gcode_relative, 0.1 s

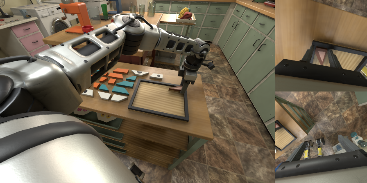R 479 -237 314, 0 0 -100, 0 -100 0, 110. L 574 125 39, 0 -1 -100, -91 -41 0, 47. Base. Head 39 46. Camera 103 51 436, 54 44 -72, 63 -78 0

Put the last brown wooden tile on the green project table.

T2 G91 G1 X0.0 Y0.0 Z0.0 A0.0 B0.0 C0.0 S27.2
